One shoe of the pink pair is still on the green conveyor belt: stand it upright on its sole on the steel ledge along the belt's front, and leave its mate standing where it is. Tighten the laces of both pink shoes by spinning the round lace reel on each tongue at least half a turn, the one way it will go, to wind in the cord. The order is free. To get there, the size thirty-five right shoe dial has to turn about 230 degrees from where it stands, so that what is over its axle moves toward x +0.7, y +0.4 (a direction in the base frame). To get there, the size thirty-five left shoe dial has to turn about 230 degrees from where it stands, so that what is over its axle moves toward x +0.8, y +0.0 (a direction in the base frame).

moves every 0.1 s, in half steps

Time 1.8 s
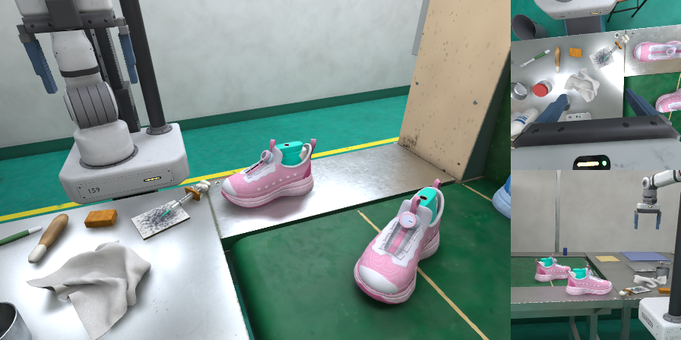C531 R433531370502600499596499528110e383463449

R500500500500500500460
R508500506501502498460
R521502512501504496460
R538510522503510490460
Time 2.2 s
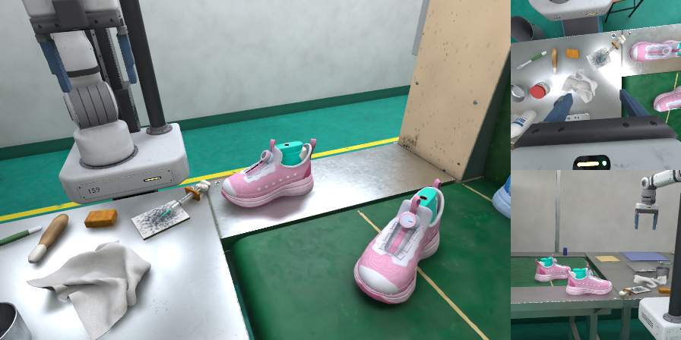C531 R436532371504600499597496526084e383463449

R555520533507518483460
R574536541513528472462
R590554550521538461500
R595564553528544454500
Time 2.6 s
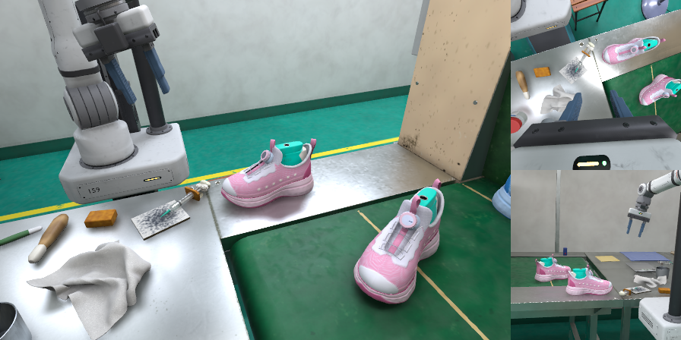C531 R450539379523597506597477506052e383463449

R595566553532548452500
R592568554539548452500
R589572554544546453500
R587576548543540457500
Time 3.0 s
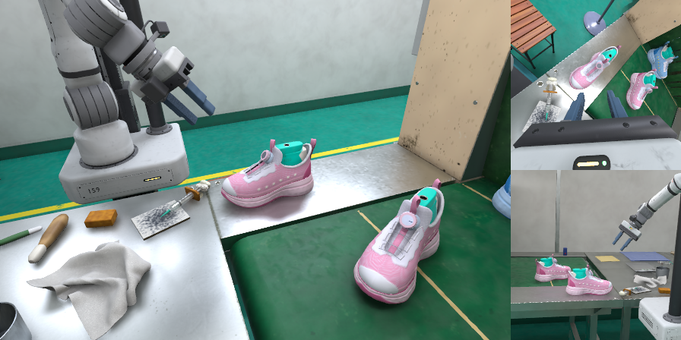C531 R472557392562577518576449459041e386463445

R583576542541534463500
R570572536533524472500
R555566530520514482500
R540550524509506491500
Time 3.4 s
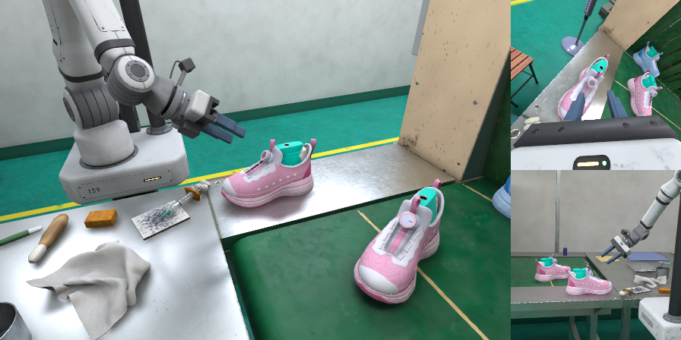C531 R485570399576562521560448439041e398465432

R527532514
R514518508501500498500
R506508502
R502504501
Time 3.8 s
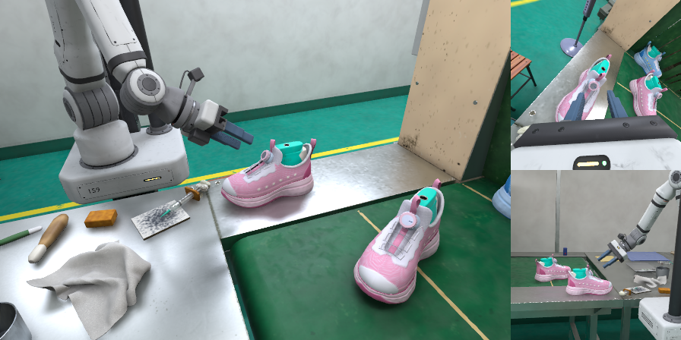C531 R489575401577560522558448438041e403466429

hold
hold
R503502500
R511512505
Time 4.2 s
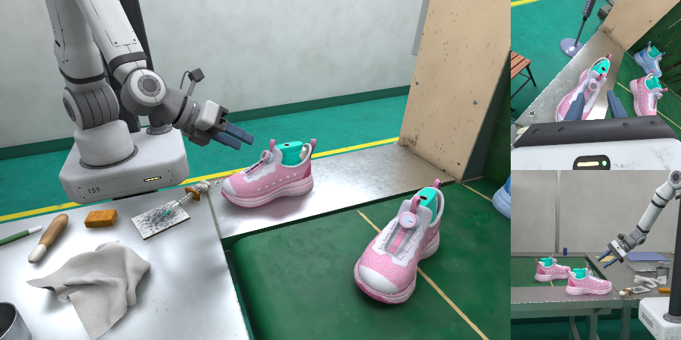C531 R489576401577560522558448438041e404467428

R522526511
R532536513500498500500
R535538513
R533532512
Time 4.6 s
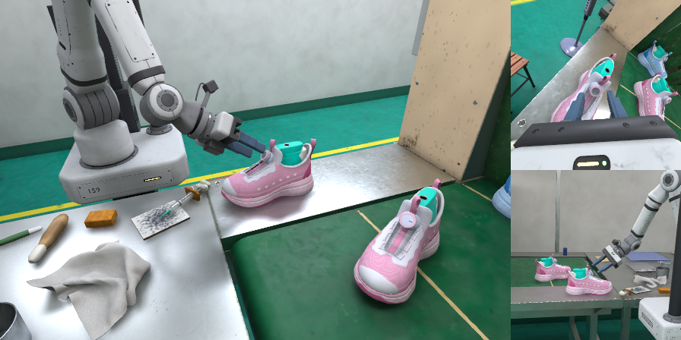C531 R496583404577560522559448438041e411470424

R529522511
R521514508
R514510505
hold
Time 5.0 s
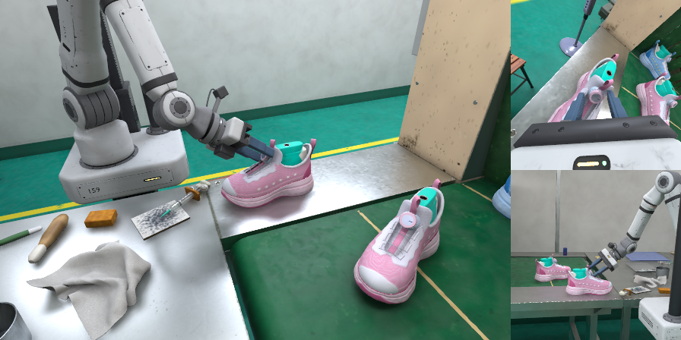C531 R500586406577560522559448438041e417472422

hold
hold
R500500500500500500474
hold
hold
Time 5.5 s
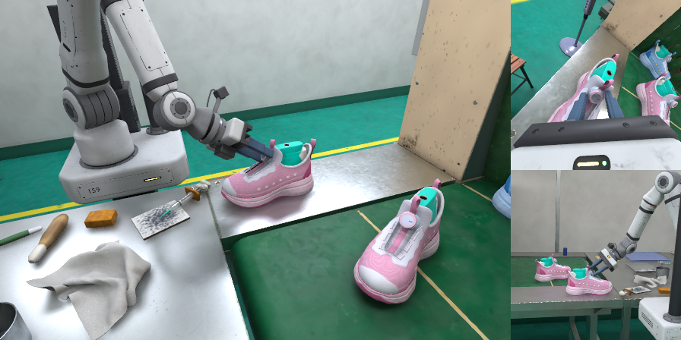C531 R500587406577560522559448438029e417472422

R500498500
hold
hold
R500498500518514506500
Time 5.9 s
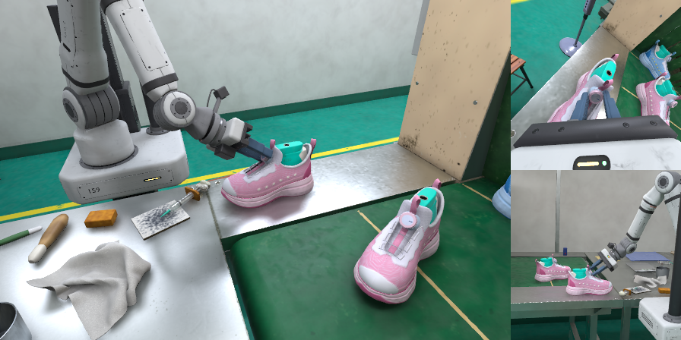C531 R500586405577560522558449437026e417472422

R500498500548538515500
R500498500571556524500
R500498500580562526500
R500498500582564527500
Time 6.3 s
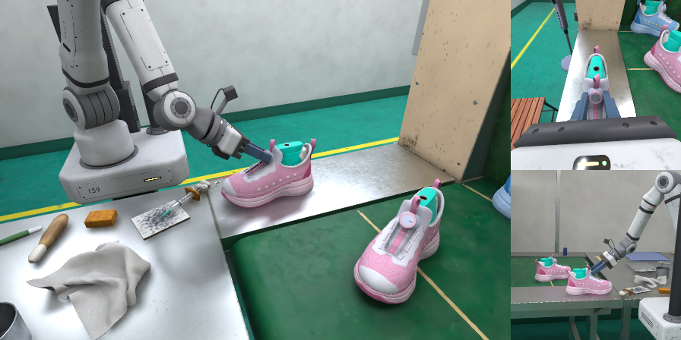C531 R500587406576561523528500404026e417472422

R500498500583566525500
R500500500574560524500
R500500500560548519500
R500500500541532512515
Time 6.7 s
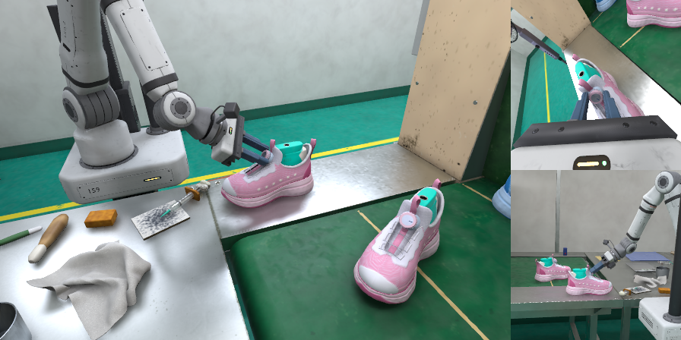C531 R500587407575561524487549414026e417472422

R500500500518514506511
hold
hold
hold
hold
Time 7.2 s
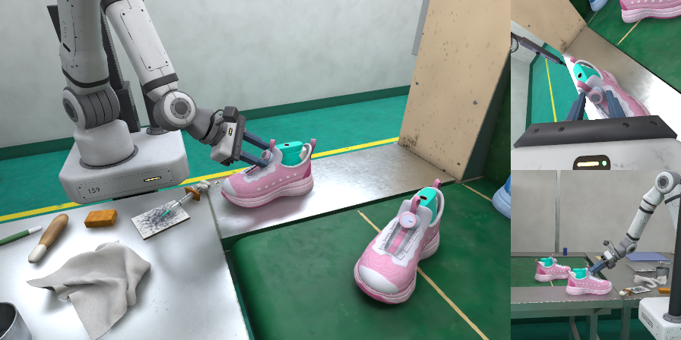C531 R500587407575561524483553417037e417472422

R500498500482486494500
R500498500452462485500
R500500500429444476500
R500500500420436474500
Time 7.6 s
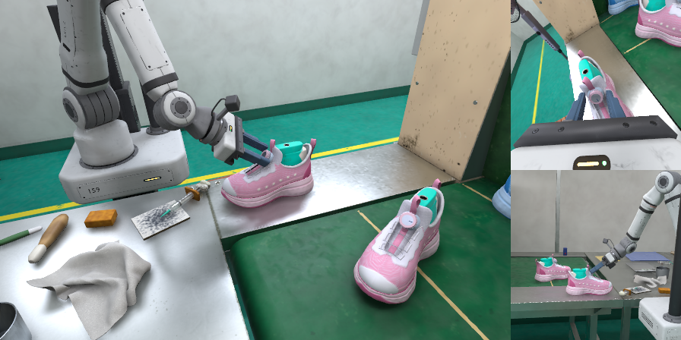C531 R500587406576561523509525404037e417472422

R500500500418436473500
R499498502417434472500
R497500500424440475500
R500500500440452481500
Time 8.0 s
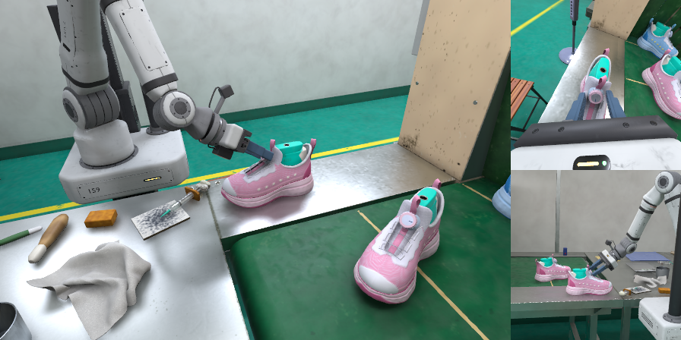C531 R500586406576560523548469418037e417472422

R500500500459470488500
R500500500482486494500
hold
hold
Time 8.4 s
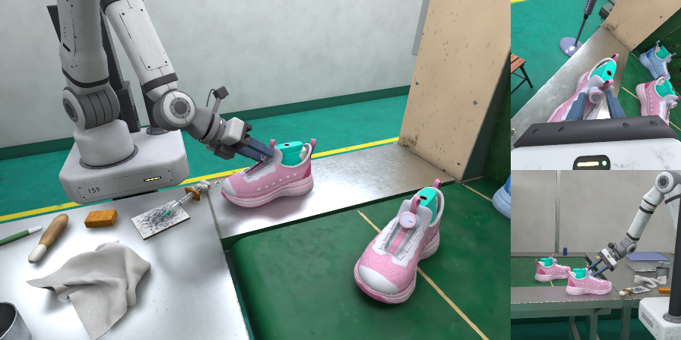C531 R500586405577560522559448439037e417472422

R500500500500500500478
hold
hold
hold
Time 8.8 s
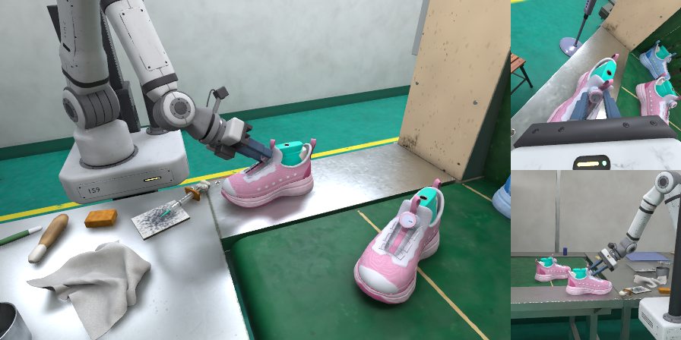C531 R500586405577560522559448439027e417472422

hold
hold
R500500500518514506500
R500500500550540516500
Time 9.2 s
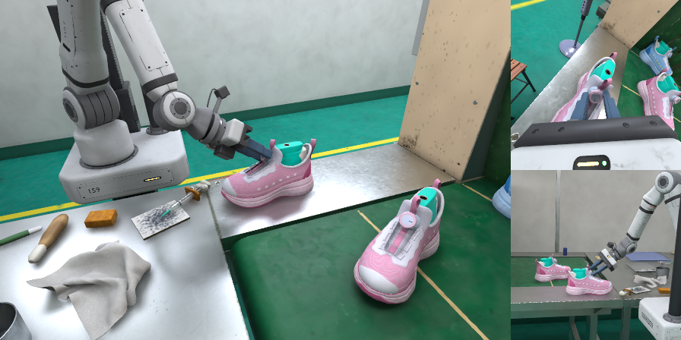C531 R500587405577560522555456429026e417472422

R500500500572558523500
R500500500580564526500
R500500500582564527500
R500500500583564528500
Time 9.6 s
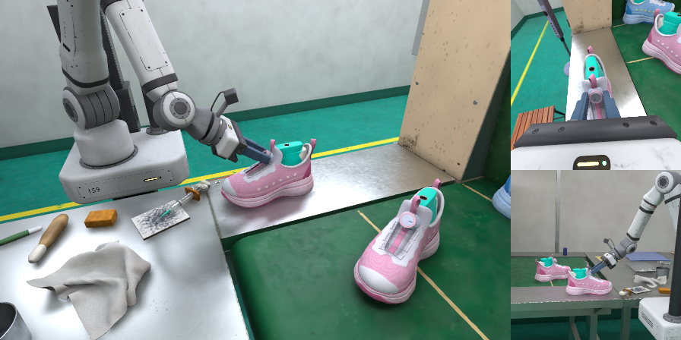C531 R500587406576561523522508403026e417472422

R500498500576558525500
R500498500560548519500
R500498500541532512514
R500498500518514506511
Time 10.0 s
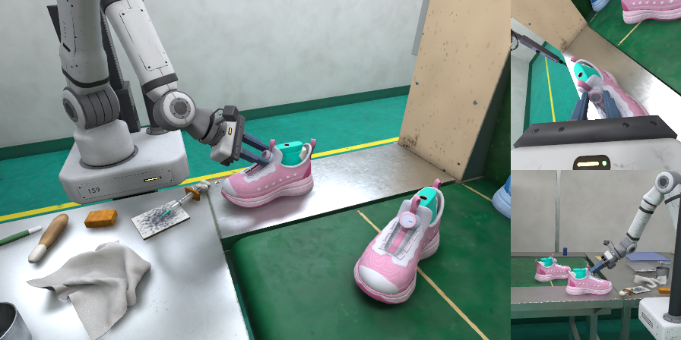C531 R500587407575561524483553417027e417472422

hold
hold
hold
hold
R500500500482486494500
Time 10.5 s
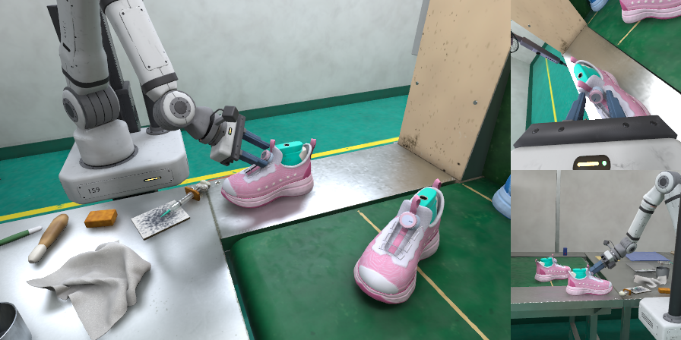C531 R500586407575561524483553417037e417472422

R500500500452462485500
R500500500429444476500
R500500500420436474500
R500500500417436475500
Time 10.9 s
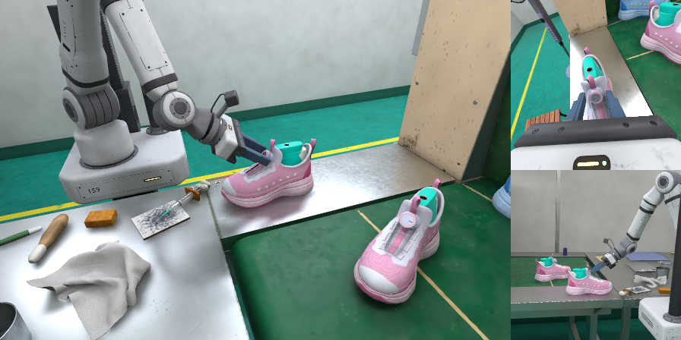C531 R500587406576561523522509403037e417472422

R500500500417434472500
R499500502424440475500
R500500500440452481500
R500498500461470486500
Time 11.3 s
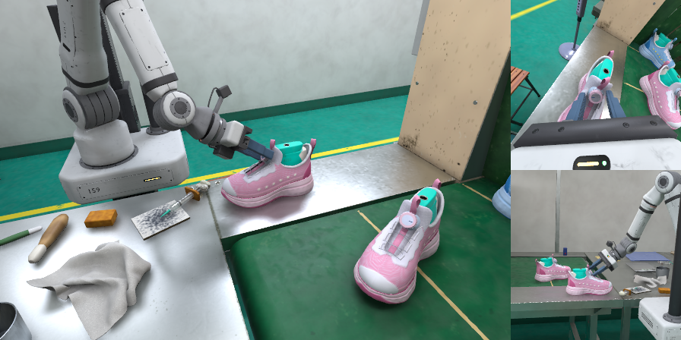C531 R500586406577560522556454431037e417472422

R500500500482486494500
R500500500
hold
R500500500500500500478
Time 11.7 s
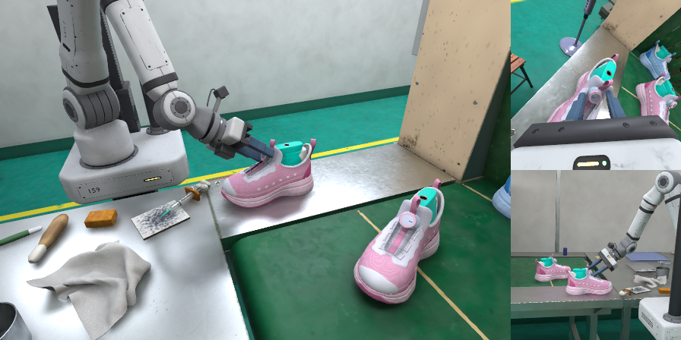C531 R500586405577560522559448439037e417472422

hold
hold
hold
hold
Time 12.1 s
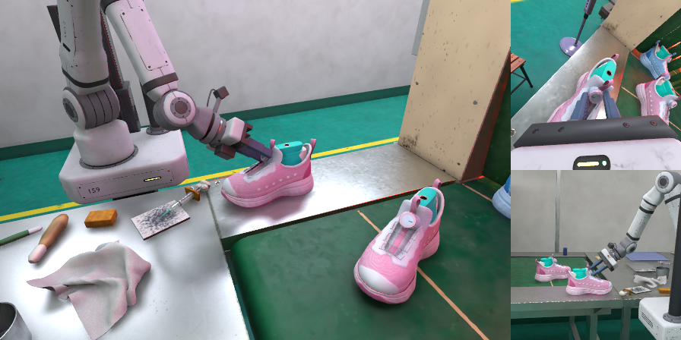C531 R500586405577560522559448439027e417472422

hold
R500498500518514506500
R500498500550540516500
R500498500572558523500
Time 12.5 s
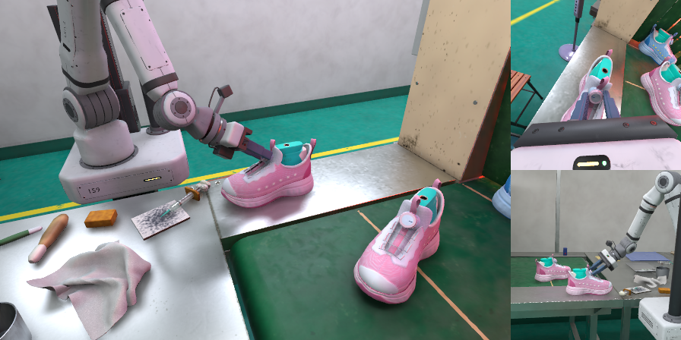C531 R500587406576561522548469418026e417472422

R500500500580564526500
R500500500583564525500
R500500500583566525500
R500500500576560525500
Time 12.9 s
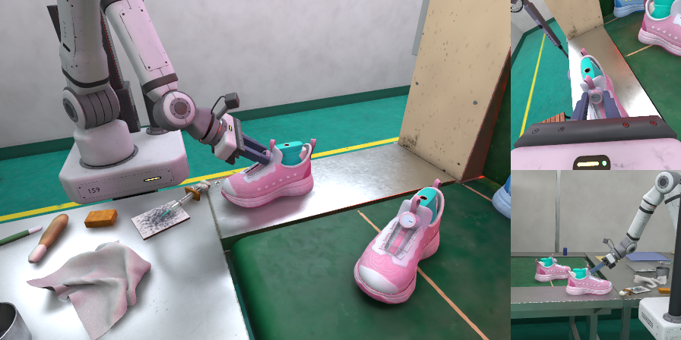C531 R500587406576561523504531405026e417472422

R500500500562548520500
R500500500539532514515
R500500500518514506511
hold
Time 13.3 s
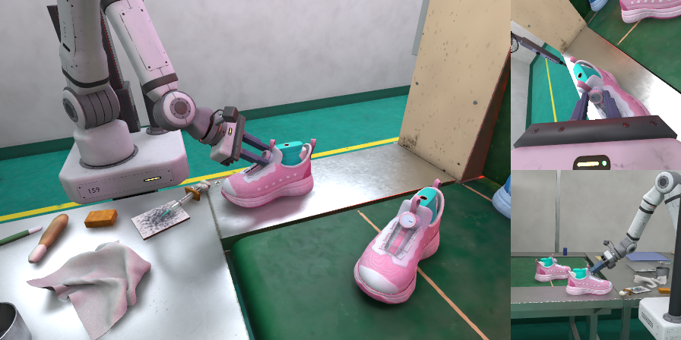C531 R500587407575561524483553417032e417472422

hold
hold
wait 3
R491492496500500500504
R483480490
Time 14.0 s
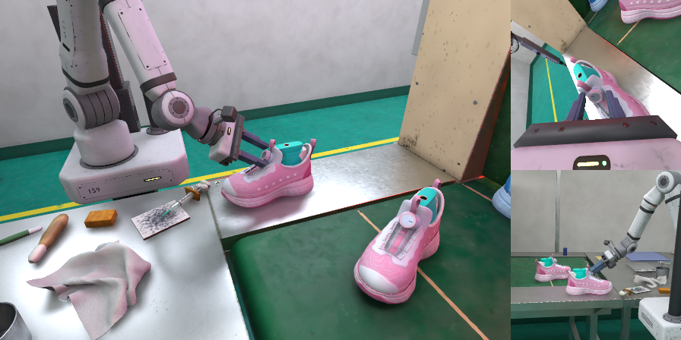C531 R499586406575561524483553417037e416472422

R485466479496498502500
R497454466490494503540
R525450449478488506540
R551452436466480510540
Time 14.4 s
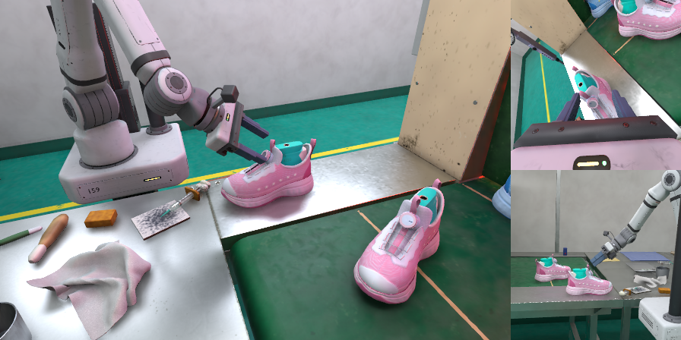C531 R501576397572567521487542410064e411469425

R574460432455470514537
R584470432450462518500
R587480434449458520500
R587486437448456521500
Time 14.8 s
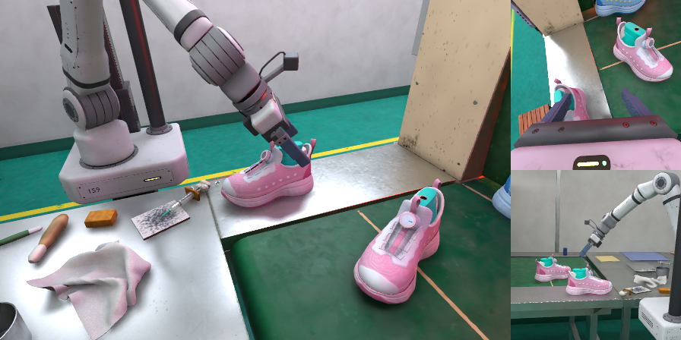C531 R518570382556582513512507401096e419473422

R586492439451452524500
R584494438454450526500
R586502436460452525500
R584506438465454521500
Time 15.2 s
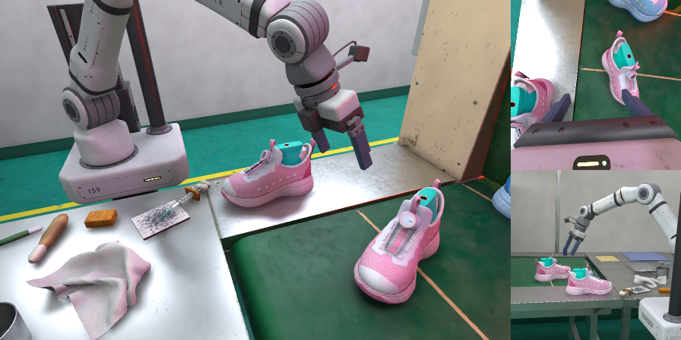C531 R537569368537593502548483414096e438485414

R580512440473460520500
R574514445480470518500
R568518450487482511500
R559518456493492503500
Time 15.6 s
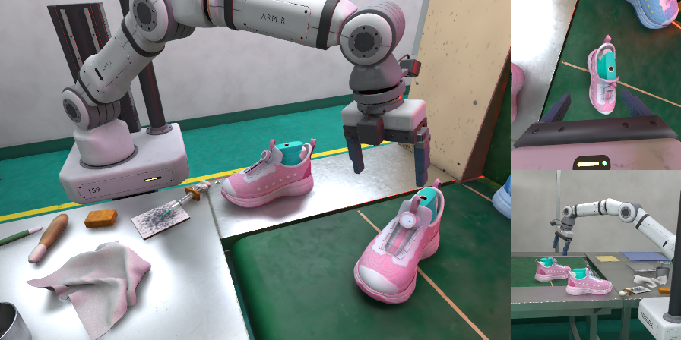C531 R552572356526597496566479428096e456508406

R542514469
R524510480
R513504489
R506502495
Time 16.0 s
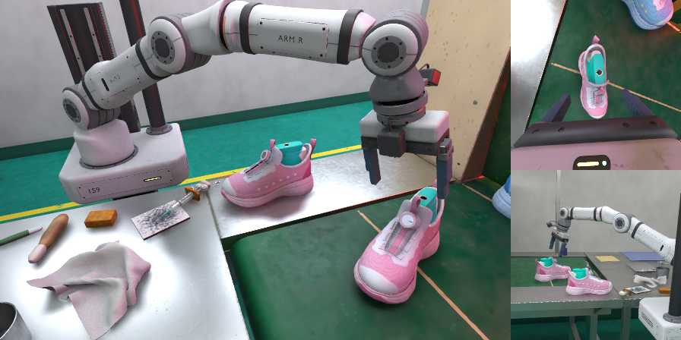C531 R557575352526596495566479428096e462521402

hold
hold
R507522497501498498500
R515548496502498497500
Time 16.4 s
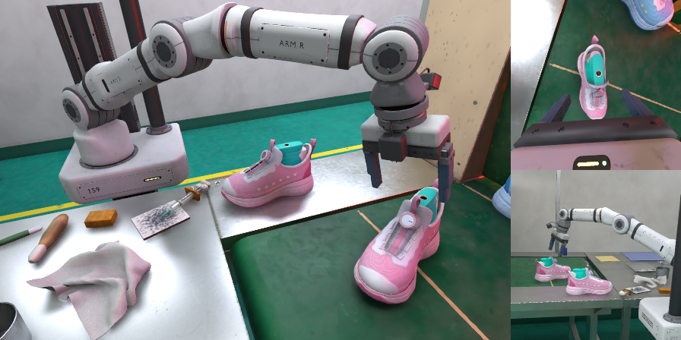C531 R558578352527596496566478428096e463523402

R520566497502500497500
R520568500502500497494
R519560501
R517552500
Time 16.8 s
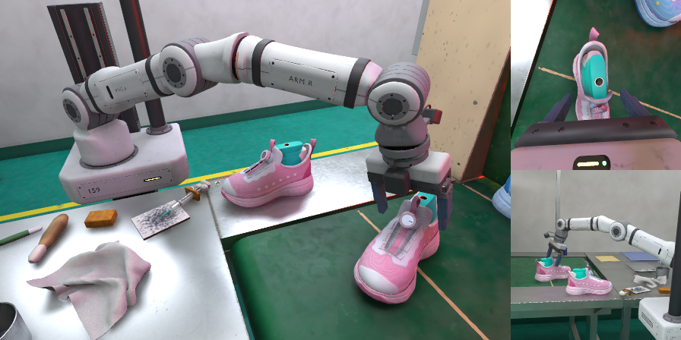C531 R563592352529596498566478428090e466532400

R512536501
R507522500
hold
hold
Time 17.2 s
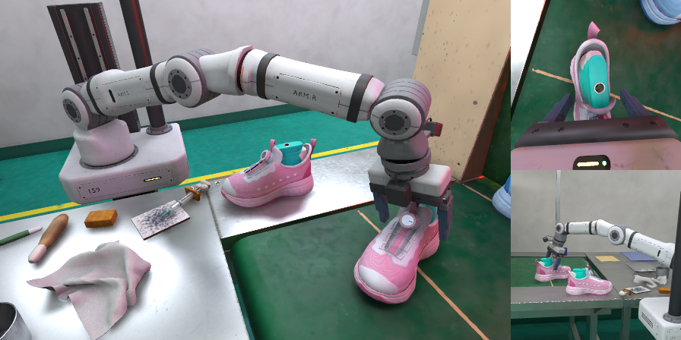C531 R564596352529596497566478428090e467537400

hold
R500500500500500500460
R500500500500500500460
R499500502500500500460
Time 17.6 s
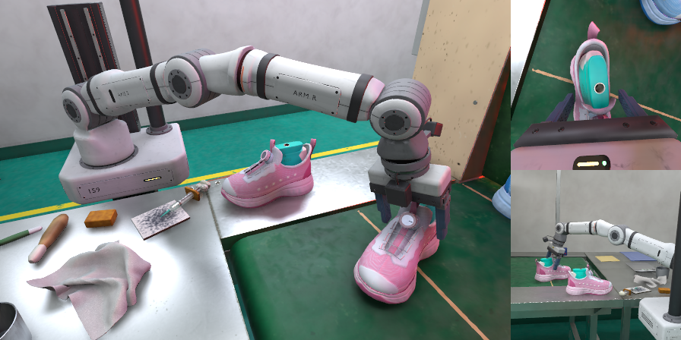C531 R564596352529596497566478428083e467537400

R499498502500500500460
R500498500500500500460
hold
hold
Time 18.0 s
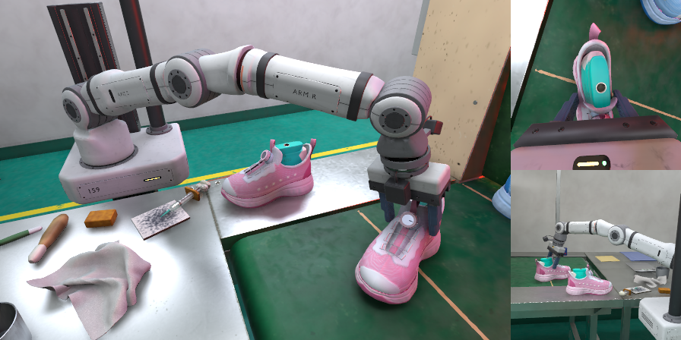C531 R564595352528596499566480427064e467537400

R504504495
R504502495
R504494495
R501480496
